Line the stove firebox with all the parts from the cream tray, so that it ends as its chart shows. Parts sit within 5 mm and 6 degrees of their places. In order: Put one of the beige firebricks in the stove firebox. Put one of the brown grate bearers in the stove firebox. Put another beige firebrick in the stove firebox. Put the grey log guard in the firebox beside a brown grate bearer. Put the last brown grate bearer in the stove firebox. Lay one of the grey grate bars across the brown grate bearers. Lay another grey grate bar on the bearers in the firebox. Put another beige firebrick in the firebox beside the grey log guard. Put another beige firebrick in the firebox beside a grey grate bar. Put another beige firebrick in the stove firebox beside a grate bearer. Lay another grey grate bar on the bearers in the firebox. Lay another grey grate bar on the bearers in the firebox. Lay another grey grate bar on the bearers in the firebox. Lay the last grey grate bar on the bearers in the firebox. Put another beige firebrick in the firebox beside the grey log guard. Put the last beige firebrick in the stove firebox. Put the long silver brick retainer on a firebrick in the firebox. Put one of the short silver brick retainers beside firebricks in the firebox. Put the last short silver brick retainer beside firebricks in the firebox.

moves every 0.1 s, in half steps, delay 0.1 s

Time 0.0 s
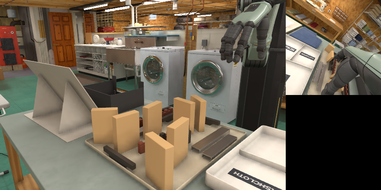C516 R580518415500600500414500450115t519487648i527625649m505626650r484626645e623527487

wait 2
Ri501500500m501500500r500488501
Ri502500500m502500500r500451492
Ri503500500m502500500r502430465
Rm502500500r503439438
Rr504471444
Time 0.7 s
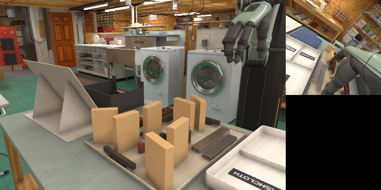C516 R580518415500600500414500450115t519487648i529625649m507626650r483577636e623527487

hold
hold
hold
Rr500500499 B500500505
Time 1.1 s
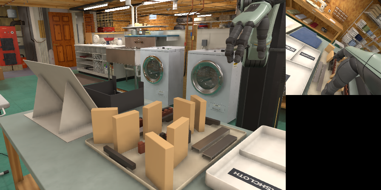C516 R580518415500600500414500450115t519487647i530625649m508626650r487548581e623527487

B499500517
B498500531
R506500498 B498500538
B498500535
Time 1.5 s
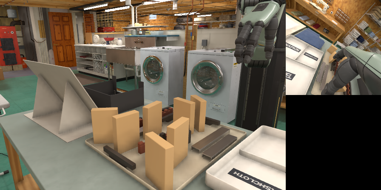C516 R588518412500600500416500446115t519487647i530625649m508626650r487548580e627527485

R500500500 B498500523
B501500511
R494498504 B507500510
B515500519
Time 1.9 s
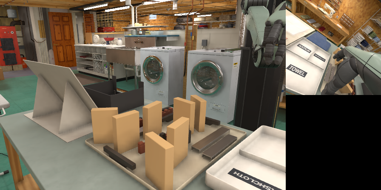C516 R602518406499600500421499439115t519487647i530625649m508626650r487548580e635527482

R498504496 B524501532
B532501542
R502502494 B538502549
B541502555
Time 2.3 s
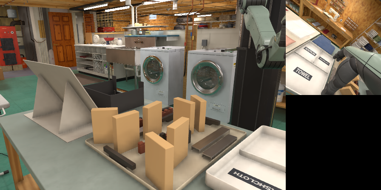C516 R609518395500600500426499432115t519487647i530625649m508626650r487548580e635527473

B543502558
B544502558
B542502557
B539502552
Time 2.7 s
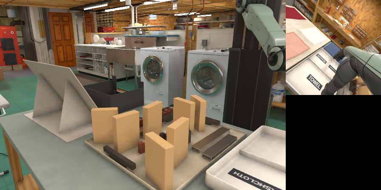C516 R627518374500600500439500420115t519487647i530625649m508626650r487548580e639527456

B533502544
B526501534
R500498504 B518501523
B510500512
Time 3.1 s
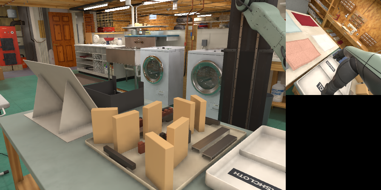C516 R644518360499600500451500413115t519487647i530625649m508626650r487548580e645527444

R498498504
R498498504
hold
hold
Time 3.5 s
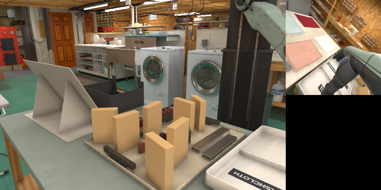C516 R646518358500600500453500412115t519487647i530625649m508626650r487548580e645527442

hold
R474502506500492500500t500502501i500495501m500498500
R446504513502482502500t500505501i500492501m500494500
R416510521504474504500t500509501i500490500m500491500
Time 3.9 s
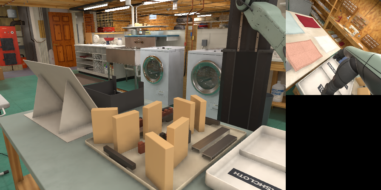C516 R644518359499600500455500411115t519487648i530624649m508625650r487548580e643527442

R396516526504468504500t500511501i500490500m500490500
R385522528502464504500t500510501i500490500m500490500
R383524528502462504500t500506500i500490500m500489500
R383526528500462504500t500504499i500489500m500489500
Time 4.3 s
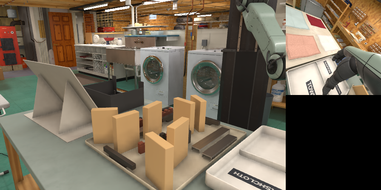C516 R623522364496600501478500402094t520499650i530610650m508614650r487548580e628533445

R381528528500464506500t500502498i500489500m500489500
R381530530500464506500t500506499i500489500m500489500
R381528528500464504500t500509500i500489500m500489500
R381530528500464504500t500510500i500489500m500489500
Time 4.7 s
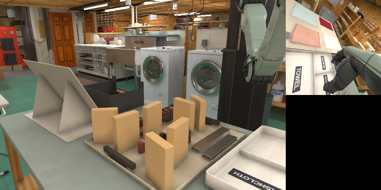C516 R597528370491600499507500400075t520504649i530596650m508600650r487548580e609537452

R383530528498462506500t500511500i500495500m500489500
R383530528498462506500t500511500i500495500m500495500
R383530528498464506500t500511500m500495500
R383532528498464504500t500511500
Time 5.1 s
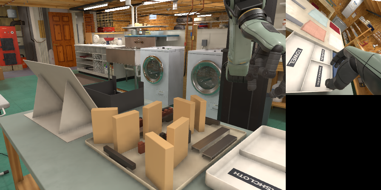C516 R570534376488599495536500407051t520517649i530587650m508587650r487548580e593536459

R383532528498464504500t500506499i500495499m500495499r500500499
R383534528496464506500t500499500i500499500m500499500r499500500
R385534528496464506500t500501500
R396534526496468504500t500504500i500499500m500499500
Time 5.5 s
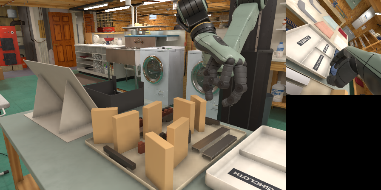C516 R544542381487599489561500421037t520526648i530582650m508583649r487548579e577530463

R410534522496472504500t500501500i500501500m500501500
R436536517498478504500t500501500m501500500r501500500
R462536509498488504500m500501500
R484526504498494504500t500501500
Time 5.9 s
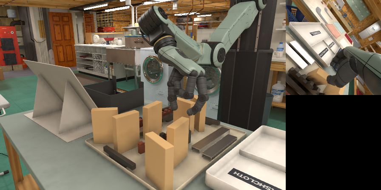C516 R524550386488598484577499436037t520527649i530583650m508584650r486548580e565521464

R496510502500498502500
hold
hold
R506518498
